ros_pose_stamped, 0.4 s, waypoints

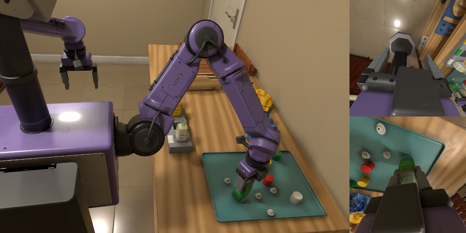R 23 -584 90, 1 1 -100, -39 92 1, 44. L 422 -41 249, 0 0 -100, 0 -100 0, 94. Base. Camera -415 -202 801, 74 -19 -65, -18 -98 8
right_pose: {position: {x: 0.0228, y: -0.5837, z: 0.0902}, orientation: {x: -0.198, y: 0.980, z: 0.004, w: 0.006}}
right_gripper: {position: 0.0437}
left_pose: {position: {x: 0.4215, y: -0.0413, z: 0.2492}, orientation: {x: -1.000, y: 0.000, z: 0.000, w: 0.000}}
left_gripper: {position: 0.0940}
base: {forward: 0.0000, left: 0.0000, turn_left: 0.000}

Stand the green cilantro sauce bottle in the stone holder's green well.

right_pose: {position: {x: 0.0229, y: -0.5833, z: 0.1020}, orientation: {x: -0.202, y: 0.979, z: 0.000, w: 0.004}}
right_gripper: {position: 0.0336}
left_pose: {position: {x: 0.4215, y: -0.0411, z: 0.2492}, orientation: {x: -1.000, y: 0.000, z: 0.000, w: 0.000}}
